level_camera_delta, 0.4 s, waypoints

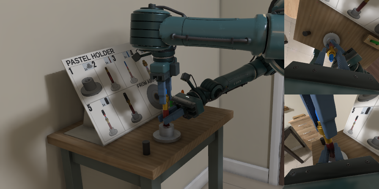R 44 418 1036, -80 26 -53, -55 0 83, 17. L 50 349 1039, 0 100 0, 42 0 91, 35. Base. Camera 484, -2 31 95, 100 6 0

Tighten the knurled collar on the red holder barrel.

R500500500500500500494 L500501500500411500500 B500500500
